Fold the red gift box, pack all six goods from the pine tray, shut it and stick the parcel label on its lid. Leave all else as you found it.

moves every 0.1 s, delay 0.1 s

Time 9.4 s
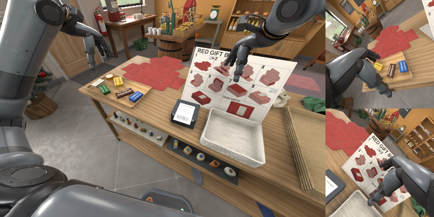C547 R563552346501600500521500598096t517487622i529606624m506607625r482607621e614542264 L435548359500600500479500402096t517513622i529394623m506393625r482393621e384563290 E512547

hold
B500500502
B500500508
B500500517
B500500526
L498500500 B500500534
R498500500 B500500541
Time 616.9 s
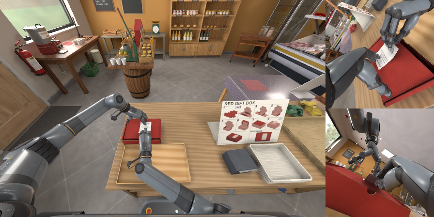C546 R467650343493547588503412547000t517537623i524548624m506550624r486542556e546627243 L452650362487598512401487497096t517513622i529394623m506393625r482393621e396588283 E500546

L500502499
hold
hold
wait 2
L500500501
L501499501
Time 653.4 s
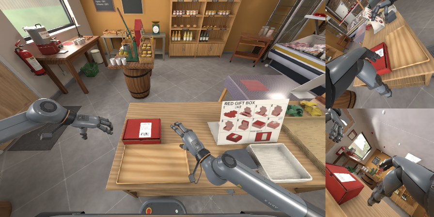C546 R517625322461564566467423555096t517487622i529606623m506607625r487540567e614592223 L414620321499600500406499465096t517513622i529394623m506393624r482393621e368550236 E500546

R501500501
hold
hold
hold
hold
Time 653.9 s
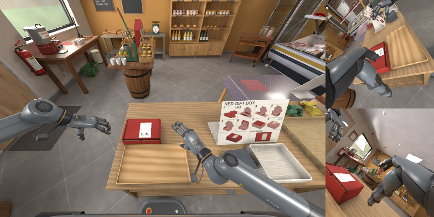C546 R517625322461564566467423555096t517487622i529606623m506607625r487540567e614592223 L413620321499600500407499464096t517513622i529394623m506393624r482393621e368550235 E500546

hold
hold
hold
hold
hold
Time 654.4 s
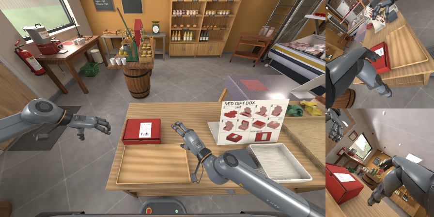C546 R517625322461564566467423555096t517487622i529606623m506607625r487540567e614592223 L413620321499600500407499464096t517513622i529394623m506393624r482393621e368550235 E500546

hold
hold
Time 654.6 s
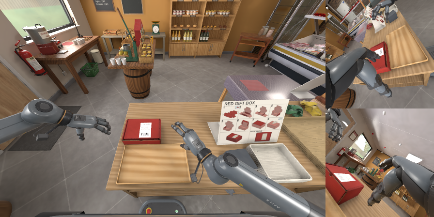C546 R517625322461564566467423555096t517487622i529606623m506607625r487540567e614592223 L413620321499600500407499464096t517513622i529394623m506393624r482393621e368550235 E500546

hold
hold
hold
hold
hold
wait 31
done
